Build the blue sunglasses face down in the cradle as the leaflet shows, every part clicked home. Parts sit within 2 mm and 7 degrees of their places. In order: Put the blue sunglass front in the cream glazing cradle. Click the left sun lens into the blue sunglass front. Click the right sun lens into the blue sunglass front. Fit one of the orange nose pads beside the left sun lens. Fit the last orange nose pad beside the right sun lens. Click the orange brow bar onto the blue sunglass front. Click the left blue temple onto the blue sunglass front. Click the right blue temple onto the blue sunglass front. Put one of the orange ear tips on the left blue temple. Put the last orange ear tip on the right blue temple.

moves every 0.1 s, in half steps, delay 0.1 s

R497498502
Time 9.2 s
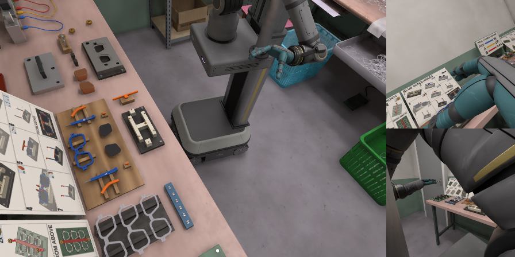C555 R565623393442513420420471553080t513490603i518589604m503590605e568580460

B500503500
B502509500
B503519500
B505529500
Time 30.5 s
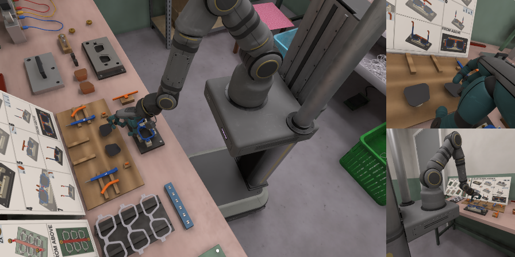C555 R455675362476593471406485530027t513511591i513567591m505536562e518564384

R488498491520454495500
R490498490520454495500
R489498488519454496500
R489498488518454495500
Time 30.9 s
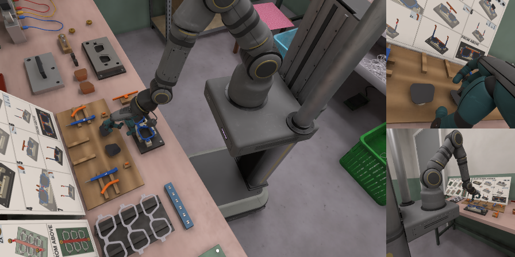C555 R453675360485596476401485504028t513511591i513567591m505536562e518564386

R487498489518454495500
R489498488518454495500
R488500486519454496500
R485500486519454496500
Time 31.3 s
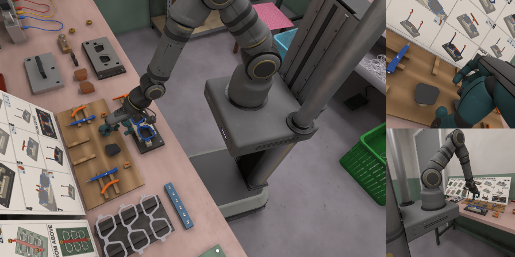C555 R452675358492598483403489478028t513511591i513567591m505536562e517565390

R485502486520454495500
R484502484520454495500
R484506484519456496500
R482514485514464497500
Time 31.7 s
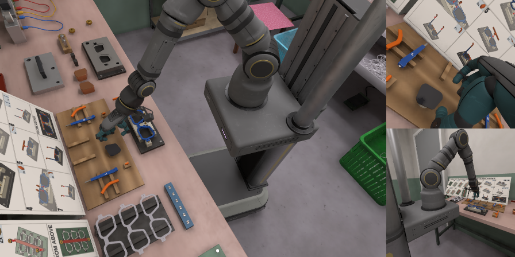C555 R450675356498600493412495453028t513511591i513567591m505536562e514567395

R483522486510474497500
R488520491506484499500
R494512494
hold
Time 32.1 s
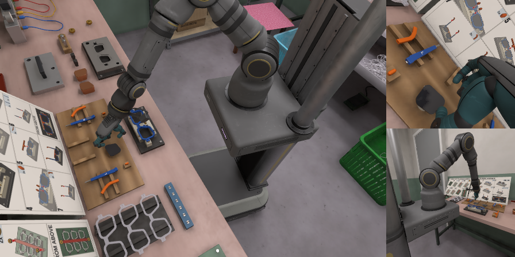C555 R448678354500600499421500439028t513511591i513567591m505536562e510572401

hold
R500500500
hold
R500502500
R500516500
R500530500
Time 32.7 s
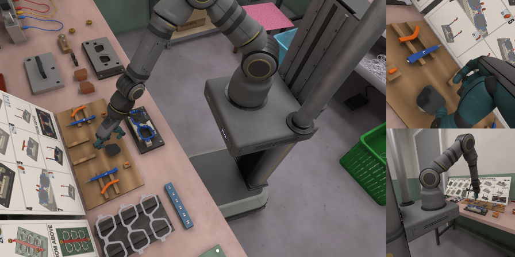C555 R447679354500600500422500437028t513511591i513567591m505536562e509573401

R499542498
R499544498
R499540498498500501500
R500532500
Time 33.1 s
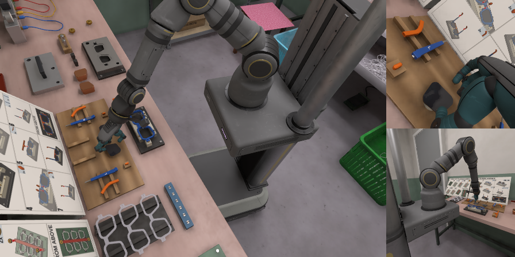C555 R447684353500600500422500437028t513511591i513567591m505536562e507576398

R500524500
R501516502
R500510500
hold
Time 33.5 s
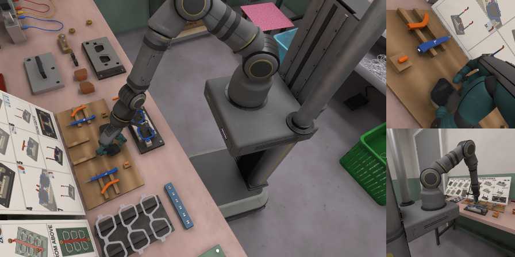C555 R447689353500600499422499437028t513511591i513567591m505536562e505578396

hold
hold
hold
Rt500506499i500495500
hold
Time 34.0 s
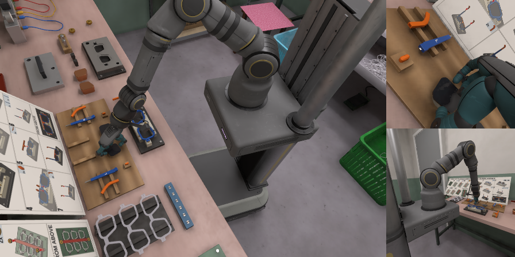C555 R447689353500600499422499437028t513511591i513567591m505536562e504579396

hold
Rt500501500i500498500
Rt500499500
Rt500501500i500496499m500500497
hold
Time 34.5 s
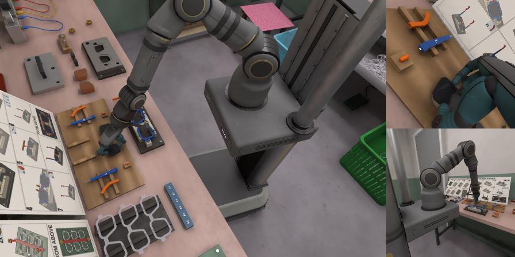C555 R447689353500600499422499437021t513516590i513563591m505536562e504578396

Rt501504500i501496499
Rm500500497
hold
Ri500496499m500500497
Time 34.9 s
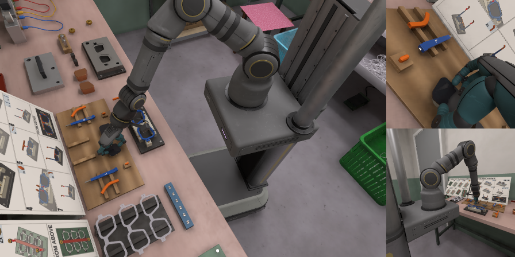C555 R447689353500600499422499437021t513515591i514562591m505536559e504578396

Rm500500497
hold
R500492500
R501476502
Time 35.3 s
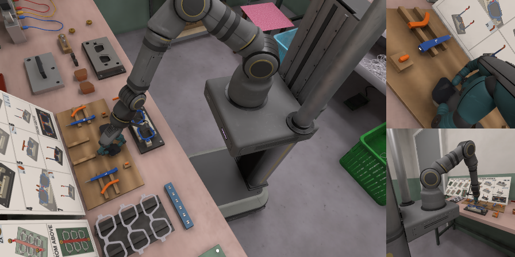C555 R447689353500600499422499437021t513515591i514562591m506537555e504578396

R507452505499502498500
R521426513496504497500
R543420528495508496500
R571430545492512493500
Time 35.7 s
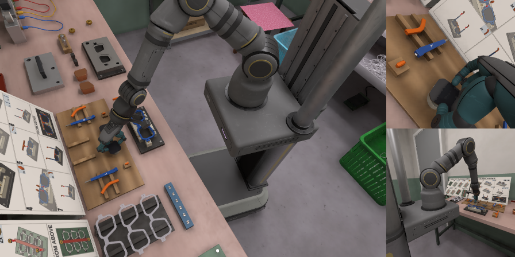C555 R448683354500600499421500438021t514515591i514562591m506537555e507575399

R591454556491514492500
R604480563491514492500
R601504560491512492500
R588524551492510493500
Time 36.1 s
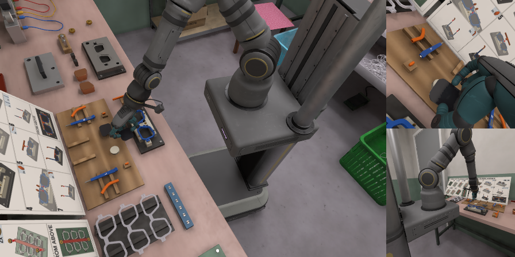C555 R461674361503600494417499444021t514515591i514562591m506537555e519565406

R565538539494508494500
R539546524
R519542513
hold
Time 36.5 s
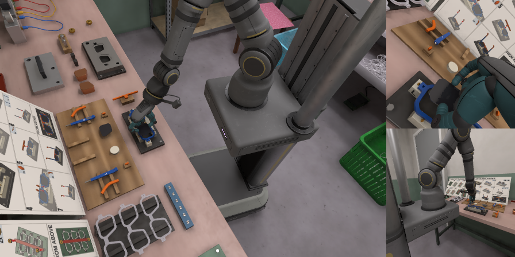C555 R473679368506599490415500448021t514515591i514562591m506537555e522564409

hold
R501504502
hold
hold
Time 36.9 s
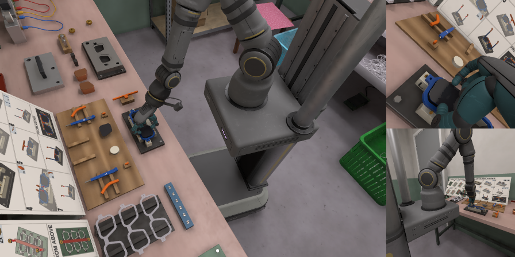C555 R474682369506599491415500448021t514515591i514562591m506537555e519565409

hold
R499504498496500497500t499504498m500501499
R497506499495498496500
R497508499495498496500
R498508501
